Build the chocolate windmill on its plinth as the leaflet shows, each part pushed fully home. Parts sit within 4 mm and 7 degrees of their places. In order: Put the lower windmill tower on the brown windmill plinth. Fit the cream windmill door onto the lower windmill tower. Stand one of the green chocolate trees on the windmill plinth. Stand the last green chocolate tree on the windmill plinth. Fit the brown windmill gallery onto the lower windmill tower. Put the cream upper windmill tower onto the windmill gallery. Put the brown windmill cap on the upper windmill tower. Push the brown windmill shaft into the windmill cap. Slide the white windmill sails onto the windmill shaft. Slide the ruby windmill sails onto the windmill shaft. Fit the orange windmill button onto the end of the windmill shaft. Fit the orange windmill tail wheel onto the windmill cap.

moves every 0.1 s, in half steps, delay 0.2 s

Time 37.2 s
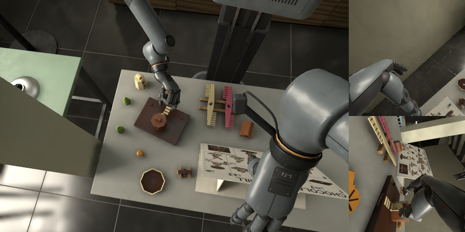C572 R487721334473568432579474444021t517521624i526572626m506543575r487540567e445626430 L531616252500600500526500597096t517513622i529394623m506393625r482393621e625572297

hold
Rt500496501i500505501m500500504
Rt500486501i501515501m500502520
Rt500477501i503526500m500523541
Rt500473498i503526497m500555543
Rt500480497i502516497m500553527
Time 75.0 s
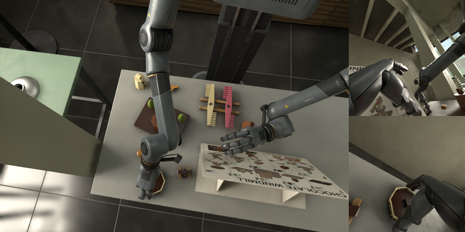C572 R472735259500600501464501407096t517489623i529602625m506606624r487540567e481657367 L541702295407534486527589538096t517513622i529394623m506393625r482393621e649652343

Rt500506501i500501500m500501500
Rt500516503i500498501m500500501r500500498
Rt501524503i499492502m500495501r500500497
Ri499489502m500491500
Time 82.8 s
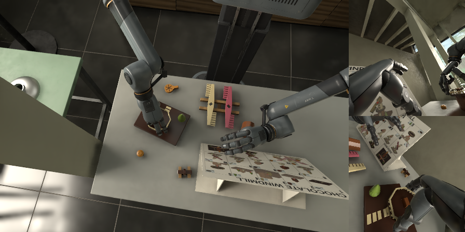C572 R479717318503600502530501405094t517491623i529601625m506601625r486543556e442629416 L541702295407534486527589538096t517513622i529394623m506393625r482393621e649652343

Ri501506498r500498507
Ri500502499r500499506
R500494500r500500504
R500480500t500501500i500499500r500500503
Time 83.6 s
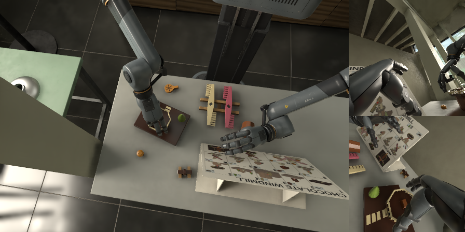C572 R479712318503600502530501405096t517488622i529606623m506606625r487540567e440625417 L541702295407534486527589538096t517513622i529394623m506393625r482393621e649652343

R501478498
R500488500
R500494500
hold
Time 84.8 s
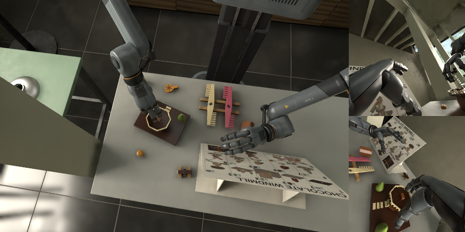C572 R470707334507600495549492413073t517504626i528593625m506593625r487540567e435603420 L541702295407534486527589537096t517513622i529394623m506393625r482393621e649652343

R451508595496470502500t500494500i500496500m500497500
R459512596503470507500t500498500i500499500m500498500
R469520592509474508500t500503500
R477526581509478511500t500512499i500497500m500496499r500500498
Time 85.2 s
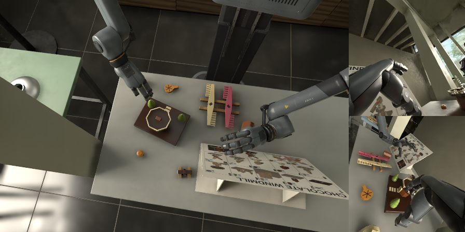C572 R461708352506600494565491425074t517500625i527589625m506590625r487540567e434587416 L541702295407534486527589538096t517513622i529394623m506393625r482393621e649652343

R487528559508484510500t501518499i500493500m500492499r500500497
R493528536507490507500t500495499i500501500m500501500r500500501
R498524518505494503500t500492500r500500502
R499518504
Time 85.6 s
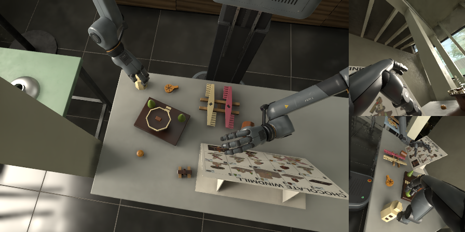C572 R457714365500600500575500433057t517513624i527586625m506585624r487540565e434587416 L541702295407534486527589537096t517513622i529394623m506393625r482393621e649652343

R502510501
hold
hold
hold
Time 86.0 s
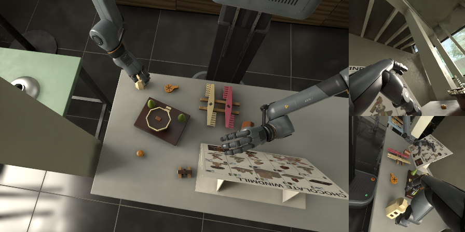C572 R457717366499600501575501434071t517503624i528590625m506590625r487540567e434589416 L541702295407534486527589538096t517513622i529394623m506393625r482393621e649652343

R500518500
R498536499502502501500
R500542500
R500542500
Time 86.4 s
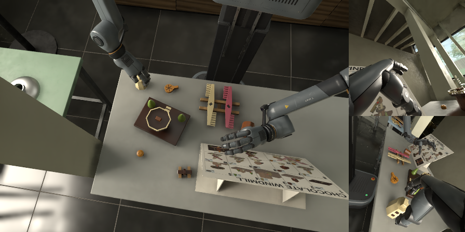C572 R457721366499600501575502434071t517503624i528590625m506590625r487540567e434593416 L541702295407534486527589538096t517513622i529394623m506393625r482393621e649652343

R502532501499500502500
R502520501
hold
R500502500
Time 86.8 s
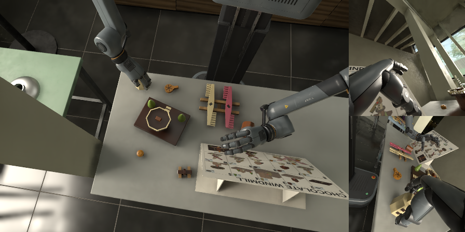C572 R457728366498600501575502434071t517503624i528590625m506590625r487540567e434600416 L541702295407534486527589538096t517513622i529394623m506393625r482393621e649652343

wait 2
Rt500503500i500496500m500494500
Rt500508500i499491500m500489500
Rt500509500i499490500m500488500
Rt500509500i499490500m500488500
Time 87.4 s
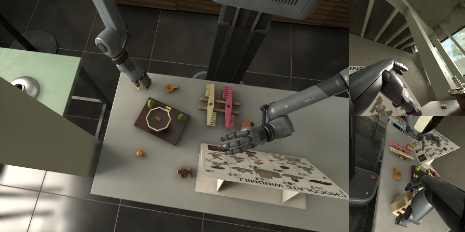C572 R457728366498600501575502434067t517504624i527588625m506587625r487540567e434600416 L541702295407534486527589538096t517513622i529394623m506393625r482393621e649652343

Rt500508500i499489500m500488500
Rt500508500i499488500m500498500
Rt500497500i499493500m500503500
Rt500502499i500498499m500497499
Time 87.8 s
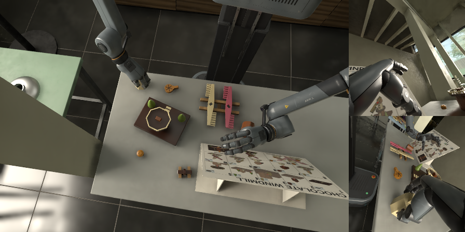C572 R457728366498600501575502434043t517514624i526573625m506573625r487540567e434600416 L541702295407534486527589538096t517513622i529394623m506393625r482393621e649652343

Rt501511498i500495498m500492498r500500498
Rt502520497i499492498m500488497r500500497
R500500500t502520497i499491498
Rt501521496i499489498m500489497r500500497
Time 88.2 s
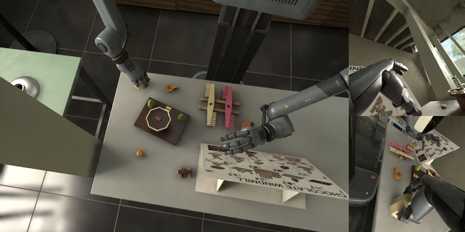C572 R457728366498600501575502434041t517514624i526572625m506571624r487540565e434600416 L541702295407534486527589538096t517513622i529394623m506393625r482393621e649652343

Ri499489498r500500497
Rr500500497
Rr500500497
R500490500
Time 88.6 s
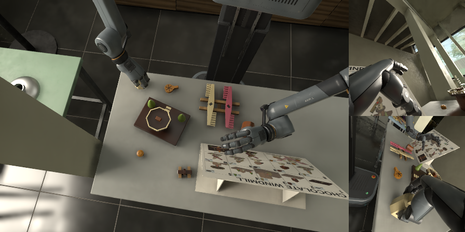C572 R457728366498600501575502434040t517515623i526571625m506571624r487540562e434600416 L541702295407534486527589538096t517513622i529394623m506393625r482393621e649652343

R502476497500502500500r500501497
R506460487504510501500
R512446475508522498500
R515438457513536499500t502521497m500489497r500501499
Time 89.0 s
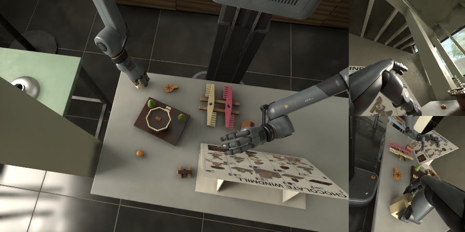C572 R457725366498600501573502432040t516515623i526571625m506571625r487541558e434596417 L540702295407534486527589538096t517513622i529394623m506393625r482393621e649652343

R520438439517548500500
R526446433519554501500
R528456437514552500500
R524462439509550501500
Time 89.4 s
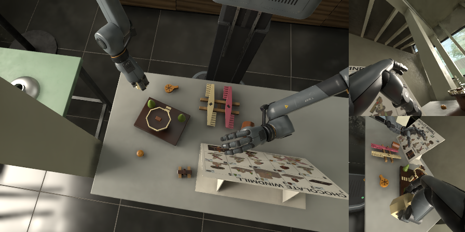C572 R462711354501599514546512412040t516515624i526571625m506571625r487542557e434589418 L541702295407534486527589538096t517513622i529394623m506393625r482393621e649652343

R528462427502552504500
R536464415497558508500
R541468412489562512500e528632531
R542470410484562513500
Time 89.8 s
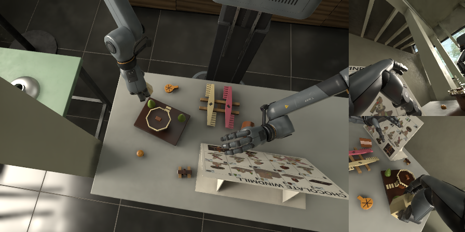C572 R468703339506598517507516402040t516515624i526571625m506571625r487542557e436601425 L541702295407534486527589537096t517513622i529394623m506393625r482393621e649652343

R540480419484554513500
R537492431488544511500
R529504450490532508500t503521496r500501499
R519514469494518506500
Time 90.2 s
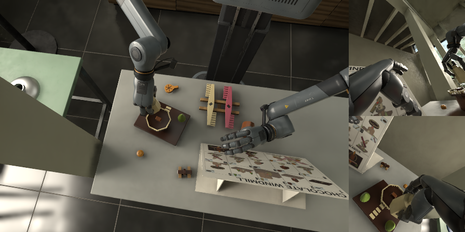C572 R475699323502600506468507405040t516515624i526571625m506571625r487542557e446632424 L541702295407534486527589537096t517513622i529394623m506393625r482393621e649652343

R509516487496508502500
R503512495
R502508501
hold
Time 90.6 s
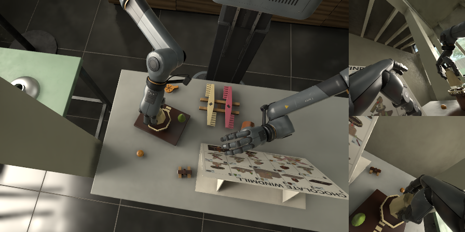C572 R478702317500600502456502410040t517515624i526571625m506571625r486543556e451640421 L541702295407534486527589538096t517513622i529394623m506393625r482393621e649652343

hold
R500500500
R500504500501498503500
R500506500
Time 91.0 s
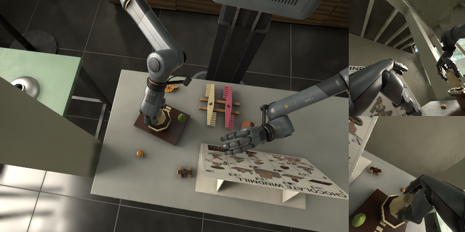C572 R479702317500600502456502410040t517515624i526571625m506571625r486543556e451640421 L541702295407534486527589538096t517513622i529394623m506393625r482393621e649652343

R500506500501498503500
R499506502501498503500
R499506502
R502508501
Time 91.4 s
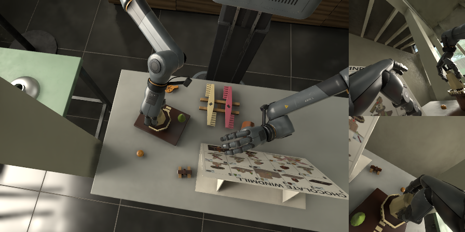C572 R478704317497600502458501409040t517515624i526571625m506571625r486543556e451641420 L541702295407534486527589538096t517513622i529394623m506393625r482393621e649652343

R502510501
R500510500
R500508500
R500508500
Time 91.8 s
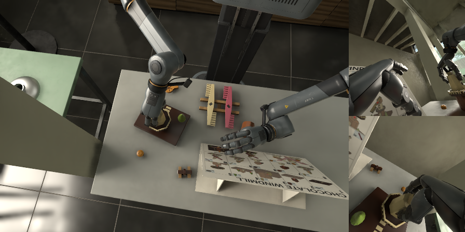C572 R478706317497600502458501409040t517515624i526571625m506571625r486543556e452641420 L541702295407534486527589538096t517513622i529394623m506393625r482393621e649652343

R500508500
R502508501
R500498500
hold
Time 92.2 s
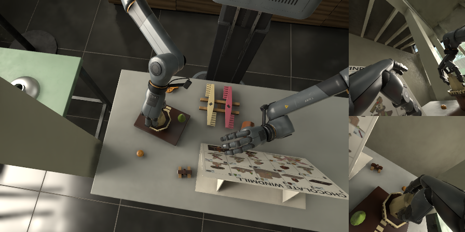C572 R478707317497600502458501409040t517515624i526571625m506571625r486543556e452642420 L541702295407534486527589537096t517513622i529394623m506393625r482393621e649652343

hold
hold
hold
hold
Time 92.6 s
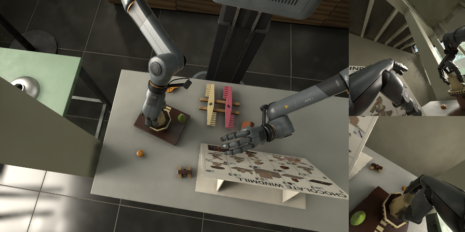C572 R478707317497600502458501409040t517515624i526571625m506571625r486543556e452642420 L541702295407534486527589538096t517513622i529394623m506393625r482393621e649652343

R502500501t501518497i499491498m500490497 L504474491502502497500
Rt500508499i500496499m500496499 L510444482507504493500
Rt500499500i500501500m500501500 L515422474510506492500
Rt500499500 L516406470511506491500
Rt500499500i500502500m500502500 L516396465512506489500
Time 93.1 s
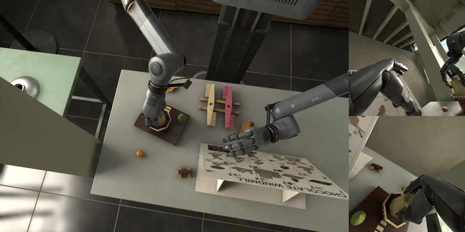C572 R478707317497600502458501409043t517513624i526573625m506572625r486543556e452642420 L543689291409540491533585542096t517513622i529394623m506393625r482393621e656646341

Rt500498500i500502500m500502500 L516394465512506489500
Rt500496500i500505500m500505500r500500501 L516394465512508489500
Rt500492500i501511500m500512500r500499504 L516396465512508489500
Rt500490500i501514500m500515500r500499505 L515406467512506489500
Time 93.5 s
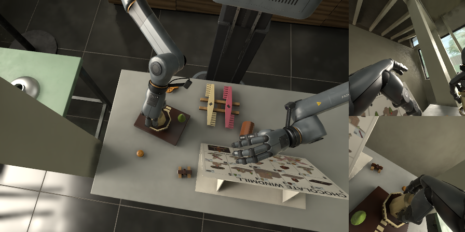C572 R478707317497600502458501409050t517510624i526577625m506576625r486543557e452642420 L547666283413549500543577548096t517513622i529394623m506393625r482393621e666631337

R500498500t500494500r500499505 L513420473510506492500e518424473
R500484500t500499500r500499505 L511440481506504494500e512438479
R500468500500498500500r500499504 L505464489503502495500
R504456501498496499500r500499504 L502482497
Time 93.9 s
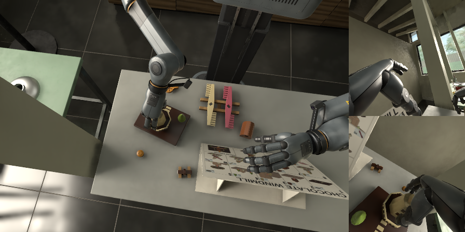C572 R478706317497600502458501409070t517503624i527589625m506589625r487542563e452641420 L549652279416553506549571551096t517513622i529394623m506393625r482393621e671615331

R513454499498490496500
R533468494496478492500
R552486487491464489500
R573506482487450484500m500499500
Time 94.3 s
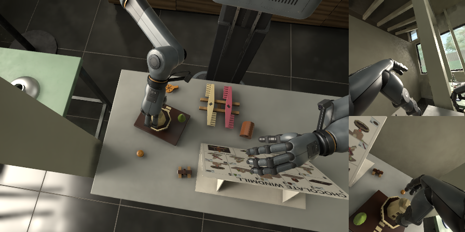C572 R482697316500600500466500406069t517504624i527589625m506590625r487541566e449638421 L550650278416554507550570551096t517513622i529394623m506393625r482393621e671612331

R589522478485436480500
R597532478482430476500e478488458
R599536478484430474500
R602536477484430477500
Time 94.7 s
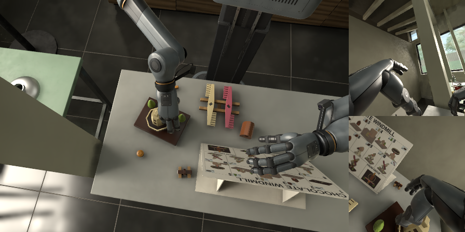C572 R504702312518598493516490402069t517504624i527589625m506589625r487541567e446636416 L550650278416554507549570551096t517513622i529394623m506393625r482393621e671613331

R602534477485434483500
R605530484488440492500
R608524491492446504500
R611522500495450514500
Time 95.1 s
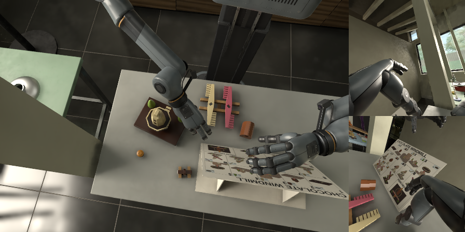C572 R528709308530595496558478421069t517504624i527589625m506589625r487541567e443635394 L550650278416554507550570551096t517513622i529394623m506393625r482393621e671613331

R615520505497454522500
R615518508498456525500 L500500500
R613518509498458525500e565502382
R601522508496462524500
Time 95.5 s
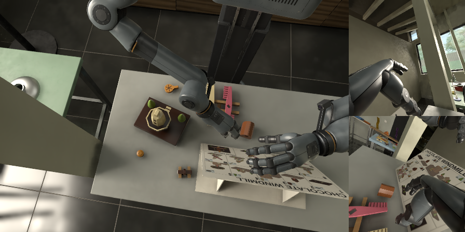C572 R549713310517599501581487443069t517504624i527589625m506589625r487541567e451637368 L550650278416554507549570551096t517513622i529394623m506393625r482393621e671613331

R589526507497468522500
R566528506499476516500
R543526505499484509500
R522522503498492503500
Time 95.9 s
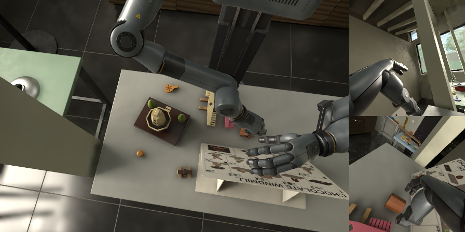C572 R568719311500600501594500465069t517504624i527589625m506589625r487541567e467637350 L550650278416554507549570551096t517513622i529394623m506393625r482393621e671613331

R507516500
R500508500
hold
hold
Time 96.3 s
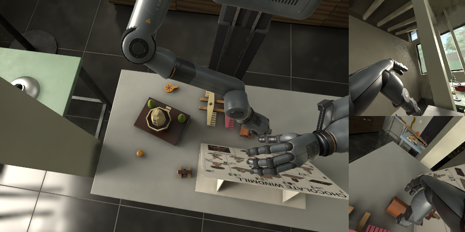C572 R571723311499600500595501468069t517504624i527589625m506589625r487541567e471639348 L550650278416554507549570551096t517513622i529394623m506393625r482393621e671613331

R500500500
hold
hold
R499518502
R499536502
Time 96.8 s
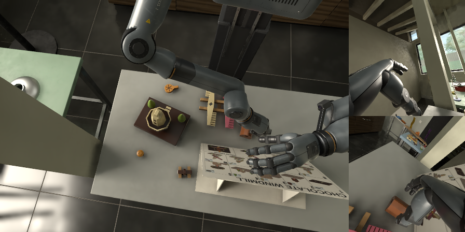C572 R571723311499600500595501468069t517504624i527589625m506589625r487541567e471639348 L550650278416554507549570551096t517513622i529394623m506393625r482393621e671613331

R500546500502498501500
R498546499
R501534498
R500520500
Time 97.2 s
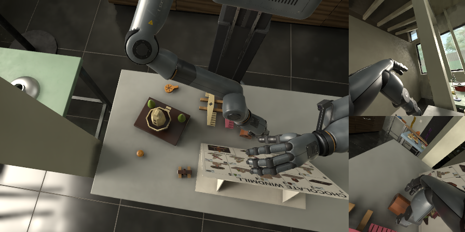C572 R571731312498600501595502469069t517504624i527589625m506589625r487541567e475642349 L550650278416554507549570551096t517513622i529394623m506393625r482393621e671613331

R500510500
hold
hold
Rt500502500i500498500m500497500
